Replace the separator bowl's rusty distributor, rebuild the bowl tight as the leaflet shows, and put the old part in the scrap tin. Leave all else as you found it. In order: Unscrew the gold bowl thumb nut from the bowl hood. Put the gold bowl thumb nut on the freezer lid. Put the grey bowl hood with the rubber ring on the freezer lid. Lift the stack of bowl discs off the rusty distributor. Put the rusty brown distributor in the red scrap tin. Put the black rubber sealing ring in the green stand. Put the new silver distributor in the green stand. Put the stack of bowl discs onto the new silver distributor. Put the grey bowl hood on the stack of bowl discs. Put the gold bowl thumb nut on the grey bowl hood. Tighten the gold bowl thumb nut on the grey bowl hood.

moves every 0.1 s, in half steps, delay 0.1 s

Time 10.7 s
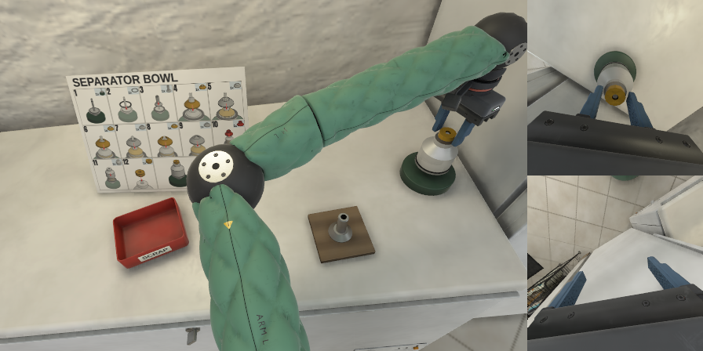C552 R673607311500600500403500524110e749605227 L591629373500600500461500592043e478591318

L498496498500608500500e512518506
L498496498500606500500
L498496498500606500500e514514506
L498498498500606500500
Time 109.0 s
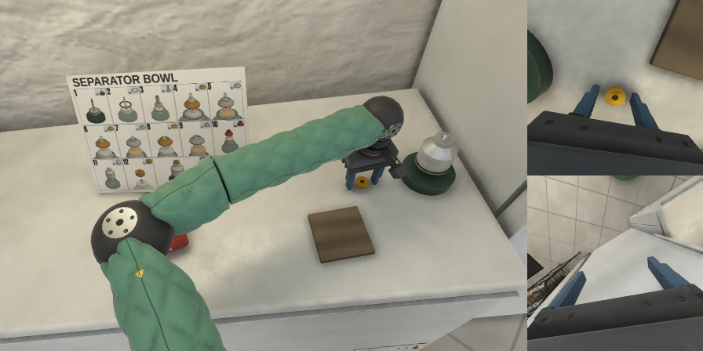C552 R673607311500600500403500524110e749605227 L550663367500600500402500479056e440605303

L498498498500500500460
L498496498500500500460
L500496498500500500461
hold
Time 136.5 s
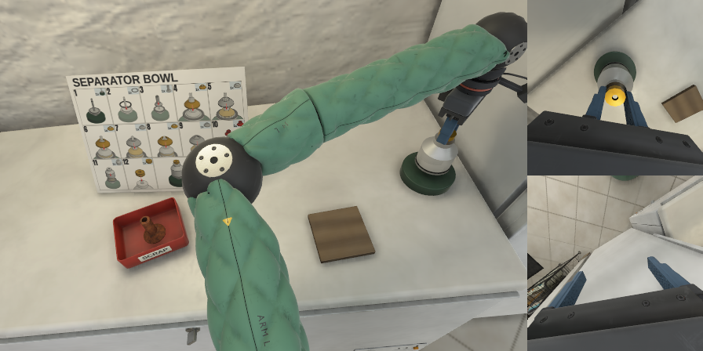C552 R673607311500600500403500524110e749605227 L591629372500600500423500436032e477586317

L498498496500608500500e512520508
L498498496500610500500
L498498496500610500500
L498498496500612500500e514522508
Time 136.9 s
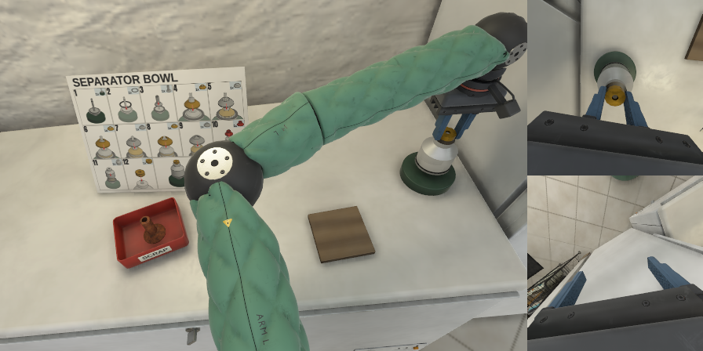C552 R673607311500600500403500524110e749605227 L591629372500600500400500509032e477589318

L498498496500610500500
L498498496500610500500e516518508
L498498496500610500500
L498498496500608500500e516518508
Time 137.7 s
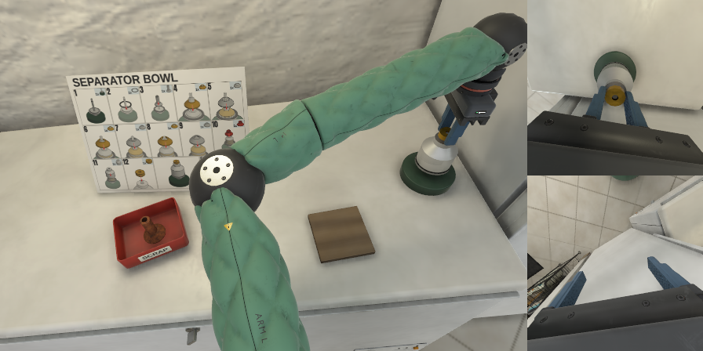C552 R673607311500600500403500524110e749605227 L591629372500600500512500599032e478595319

L498498496500610500500
L498498496500610500500e514514506
L498498496500608500500
L498498496500610500500
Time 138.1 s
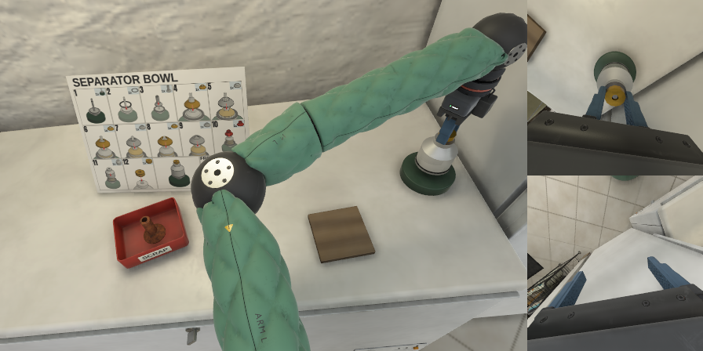C552 R673607311500600500403500524110e749605227 L591629372500600500585500553032e478597319

L498498496500610500500e514518506
L498498496500608500500
L498498496500602500500e516510506
L498498496500584500500
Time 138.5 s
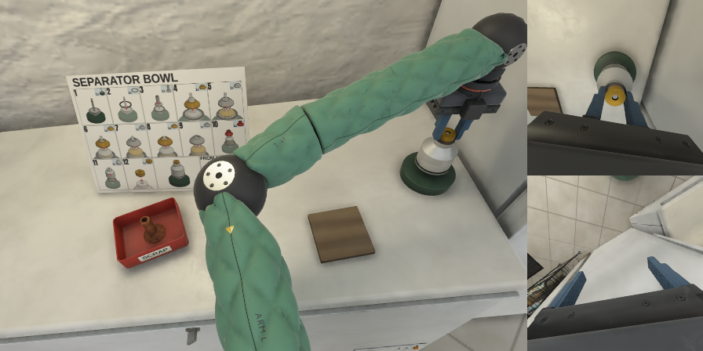C552 R673607311500600500403500524110e749605227 L591629372500600500599500487032e478599320

L498498496500566500500
L498498496500538500500
hold
hold
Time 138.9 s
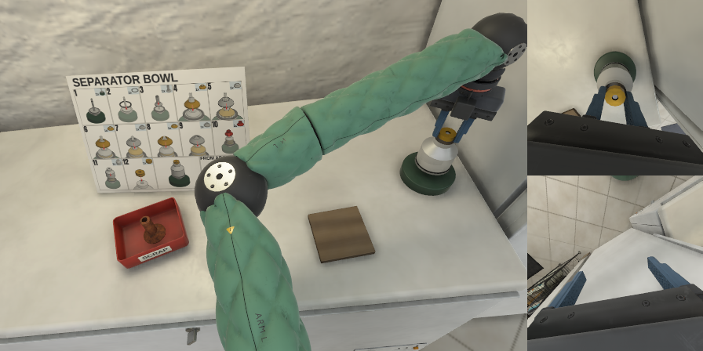C552 R673607311500600500403500524110e749605227 L591629372500600500587500450032e478600320

hold
L498498496500500500515
L498498496500500500511
hold
hold
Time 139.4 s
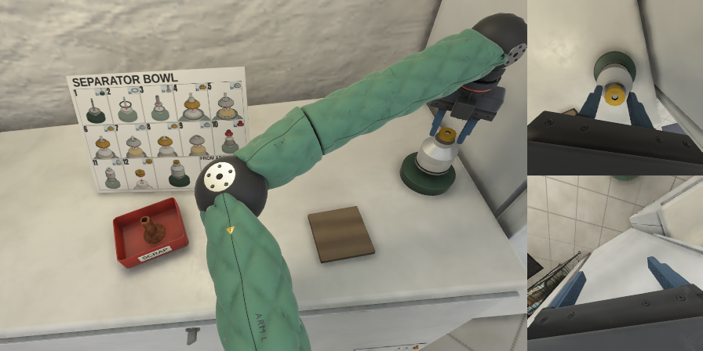C552 R673607311500600500403500524110e749605227 L591629372500600500587500450043e478600320

L498498500500486500500
L498498500500458500500
L498498498500430500500e510498502
L498496498500410500500
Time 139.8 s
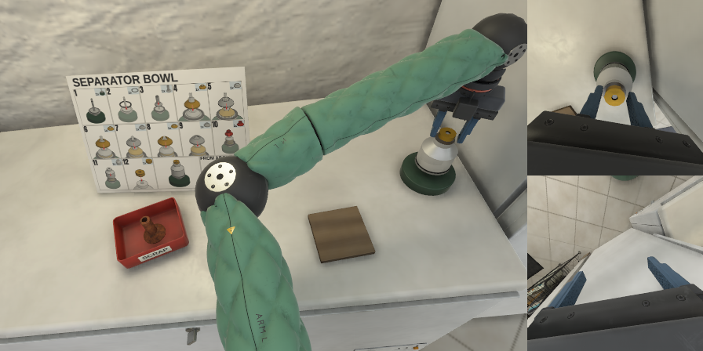C552 R673607311500600500403500524110e749605227 L591629372500600500595500469043e478599320

L496494498500400500500
L496496498500394500500e510496502
L498498498500394500500
L498496498500394500500
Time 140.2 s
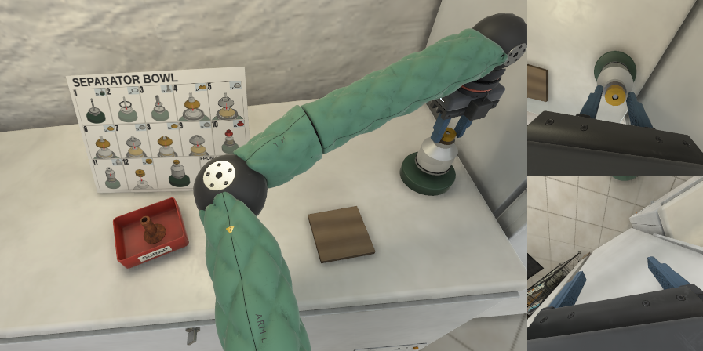C552 R673607311500600500403500524110e749605227 L591629372500600500594500533043e478598319

L498498498500392500500e510498502
L498498498500392500500
L498496498500392500500e512494502
L498498498500392500500
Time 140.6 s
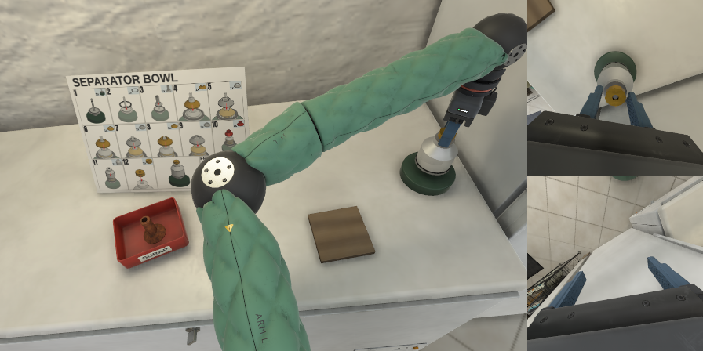C552 R673607311500600500403500524110e749605227 L591629372500600500544500590043e478596319

L496496500500392500500e510496502
L496496498500392500500
L498496498500392500500e512492502
L498498498500392500500
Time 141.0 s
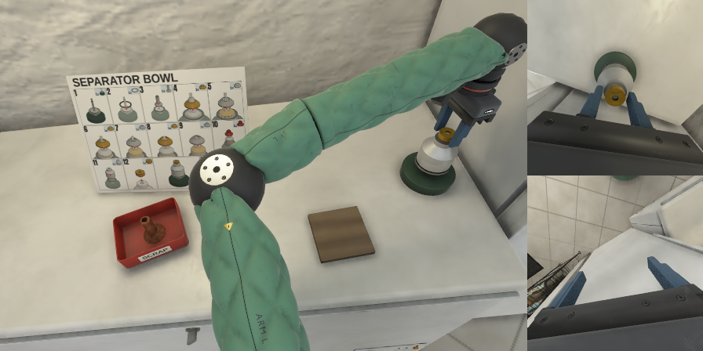C552 R673607311500600500403500524110e749605227 L591629372500600500466500594043e478594319

L498496498500392500500
L498496498500392500500e512494502
L498496498500394500500
L498496498500394500500e510492500
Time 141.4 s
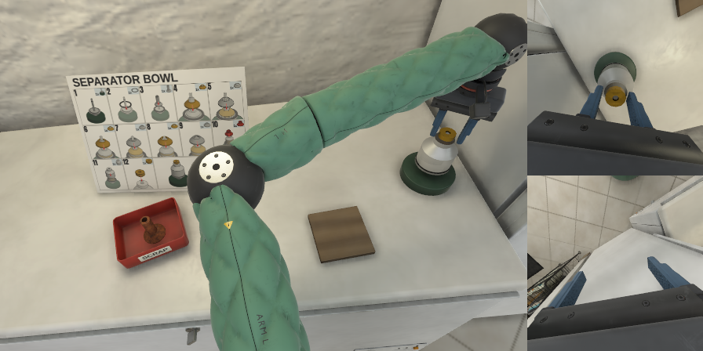C552 R673607311500600500403500524110e749605227 L591629372500600500405500532043e478590318

L498498498500394500500
L498498498502394500500e508494500
L498496498502394500500
L496496498500394498500e512492502
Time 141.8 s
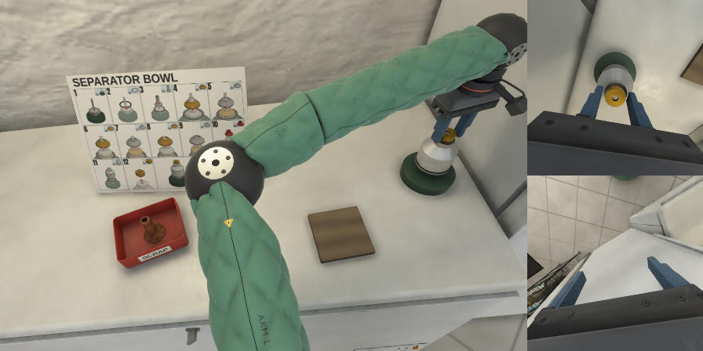C552 R673607311500600500403500524110e749605227 L591629372499600500407499464043e478588317

L496498498500394498500
L496496500500394500500
L498496498500404500500e514492502
L498498498500420500500
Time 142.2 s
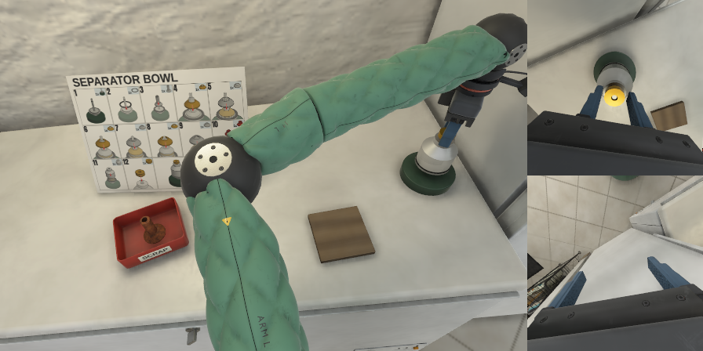C552 R673607311500600500403500524110e749605227 L591629372500600500459500409043e477585317

L498496498500446500500
L498498498500474500500
hold
hold
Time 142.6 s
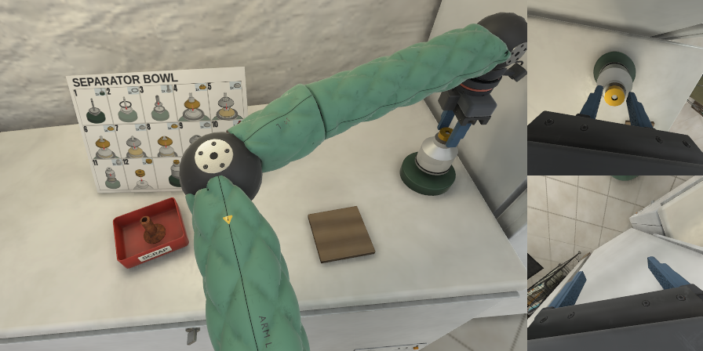C552 R673607311500600500403500524110e749605227 L591629372500600499500499400043e477583316

L496496498500502500460
L498496498500500500460
L498498498500500500460
L498498498502500500465
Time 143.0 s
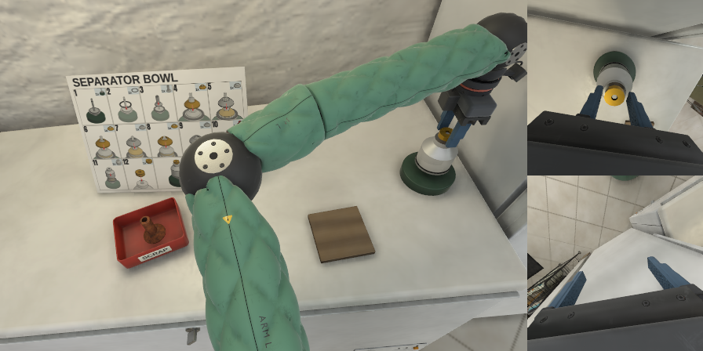C552 R673607311500600500403500524110e749605227 L591629372500600499500499400035e477583316

hold
hold
L498498496500516500500
L498498496500544500500e512512506
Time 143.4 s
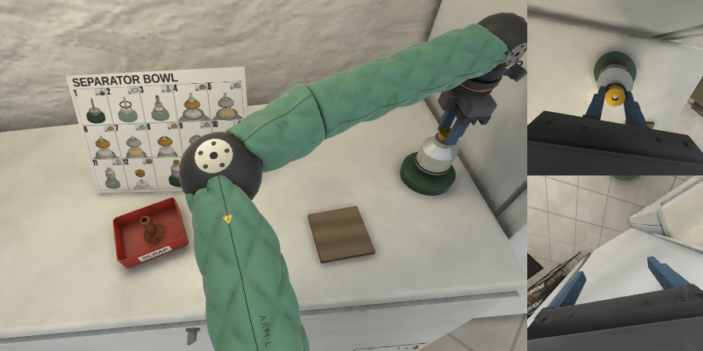C552 R673607311500600500403500524110e749605227 L591629372500600500500500400032e477583316

L498498496500572500500
L498498496500592500500e512520508
L498498496500604500500
L498498498500610500500e510524508
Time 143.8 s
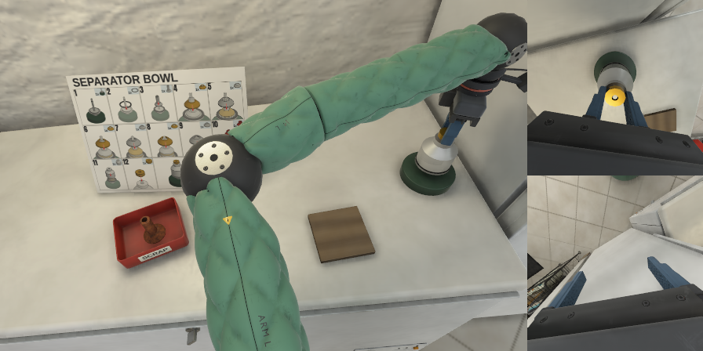C552 R673607311500600500403500524110e749605227 L591629372500600500455500411032e477585317

L498498498500608500500
L498498498500610500500e512522508
L498498498498610500500
L498498498498608500500
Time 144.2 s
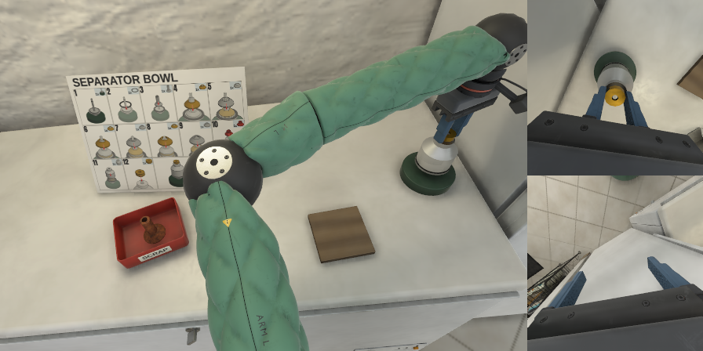C552 R673607311500600500403500524110e749605227 L591629372500600500404500470032e477588317

L498498498500608500500e514520508
L498498498500606500500
L498498498500608500500e516516508
L498498498500608500500
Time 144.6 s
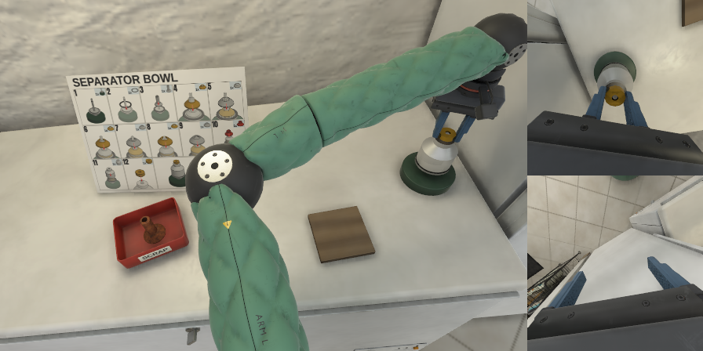C552 R673607311500600500403500524110e749605227 L591629372500600500412500548032e477591318

L498498498500608500500
L498498498500608500500e512518506
L498498496500608500500
L500498496500608500500
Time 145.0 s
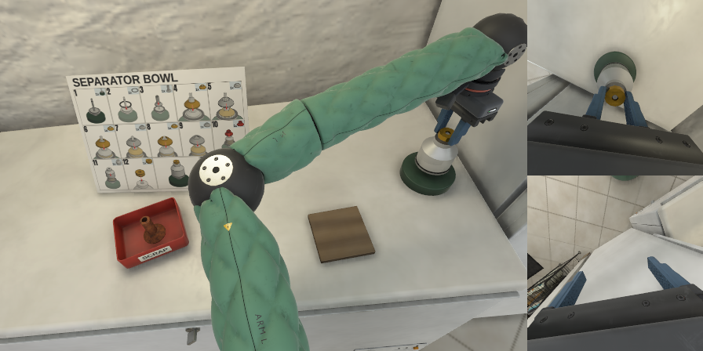C552 R673607311500600500403500524110e749605227 L591629372500600500473500596032e477594319

L500498496500608500500e514516506
L500498496500610500500
L498498496500608500500
L498498496500608500500e514514506
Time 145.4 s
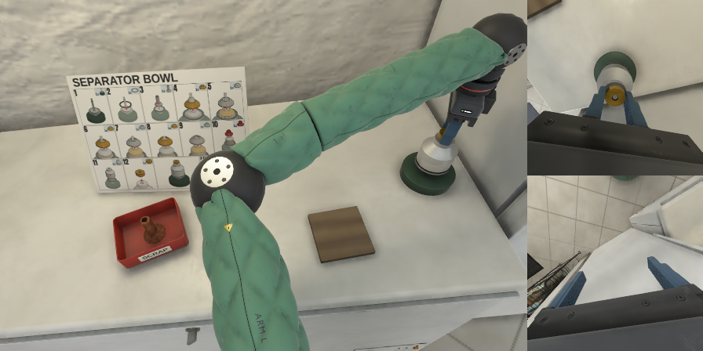C552 R673607311500600500403500524110e749605227 L591629372500600500550500587032e478596319

L498498496500604500500
L498498496500594500500
L498498496500584500500e514514506
L498498496500570500500
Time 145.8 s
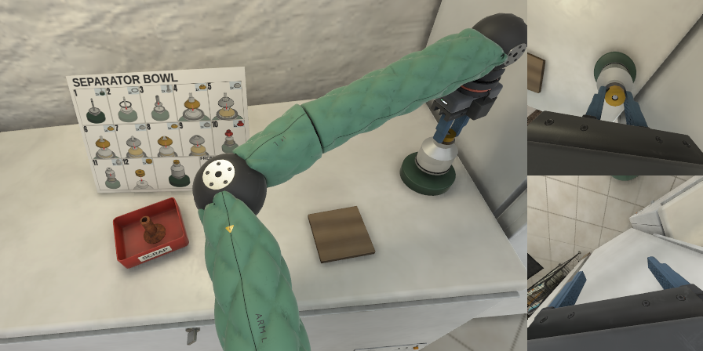C552 R673607311500600500403500524110e749605227 L591629373500600500595500530032e478598319

L498498496500560500500
L498498496500556500500
L498498496500556500500e512510504
L498498496500558500500
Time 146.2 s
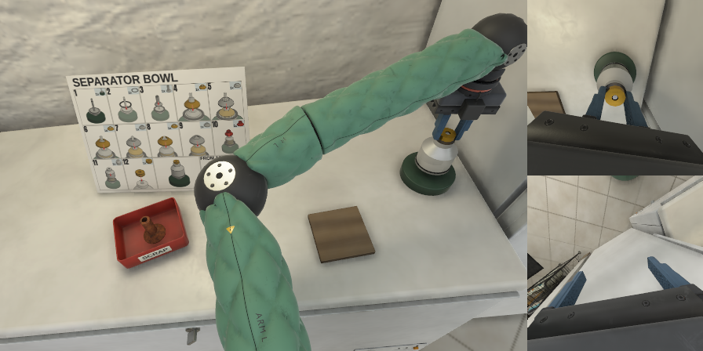C552 R673607311500600500403500524110e749605227 L591629373500600500599500484032e478600320

L498498496500554500500
L498498496500550500500
L498498496500538500500
L498498496500520500500
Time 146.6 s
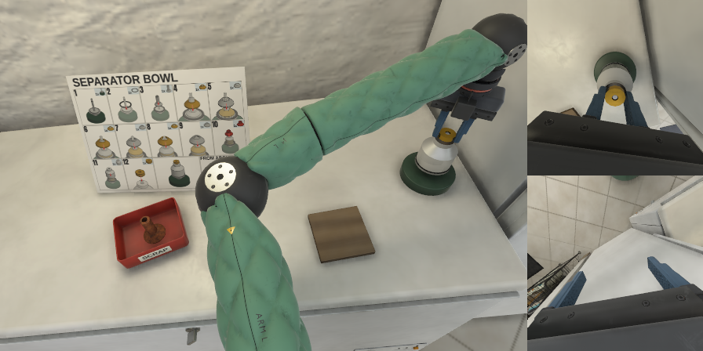C552 R673607311500600500403500524110e749605227 L591629372500600500584500446032e479601320

hold
hold
L498498496500504500523
hold
hold
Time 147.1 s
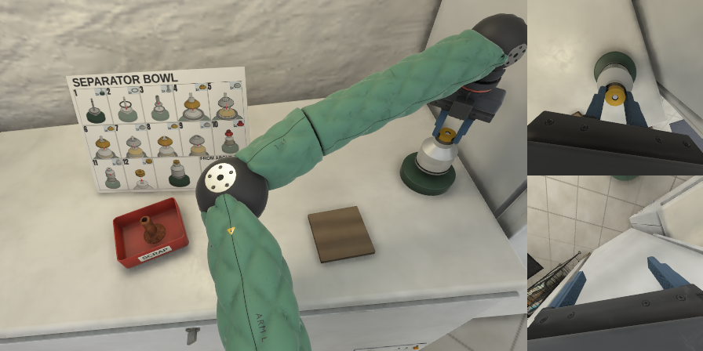C552 R673607311500600500403500524110e749605227 L591629372500600500582500442032e479601320

hold
L498494498
L496472498e514488502
L494448496500500500510e514476500
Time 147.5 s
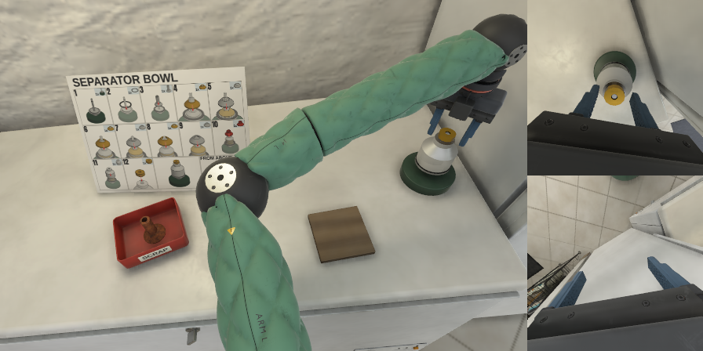C552 R673607311500600500403500524110e749605227 L591629372500600500581500441055e479601320

L484424482e500464494
L472420468500500500518e482442484
L457428451e466448479
L447442437500500500518e452470477
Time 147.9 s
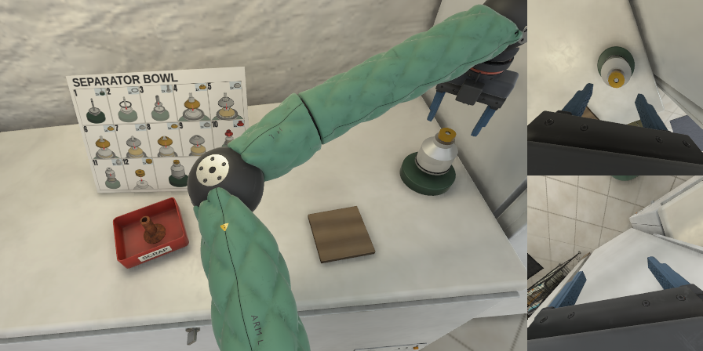C552 R673607311500600500403500524110e749605227 L588616369500600500581500441084e476591318

L441456431e446484477
L443464433498500500508e442466469
L453472443e456468473
L467478459e472488484
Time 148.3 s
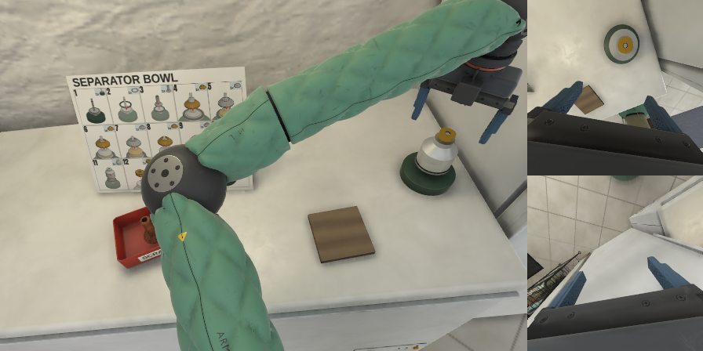C552 R673607311500600500403500524110e749605227 L576605354500600500581500441110e460581309

L484490478
hold
L498498498500500500500
hold
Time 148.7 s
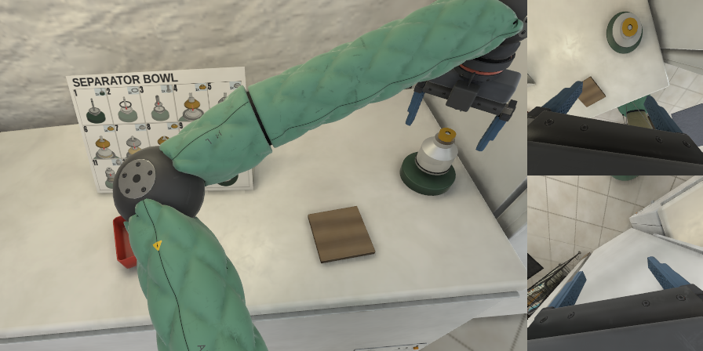C552 R673607311500600500403500524110e749605227 L573604350500600500581500441110e458580308

hold
hold
hold
hold
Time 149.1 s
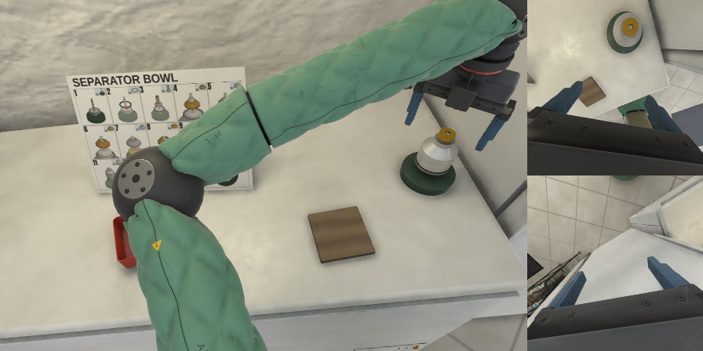C552 R673607311500600500403500524110e749605227 L573603350500600500581500441110e458580308

hold
hold
hold
hold
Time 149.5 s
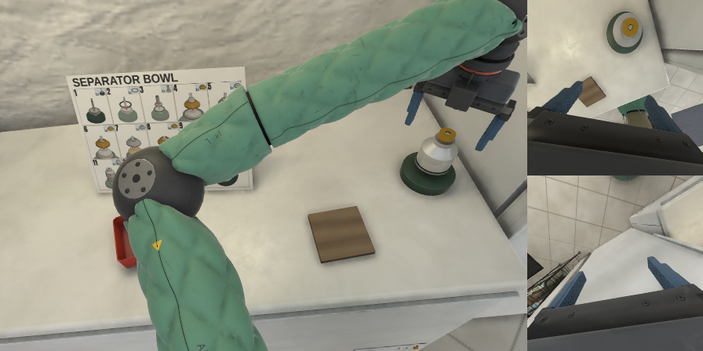C552 R673607311500600500403500524110e749605227 L573604350500600500581500441110e458580308

hold
hold
hold
hold
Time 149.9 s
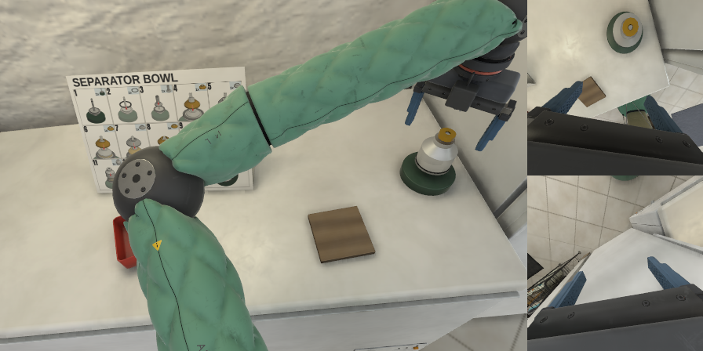C552 R673607311500600500403500524110e749605227 L573604350500600500581500441110e458580308

done
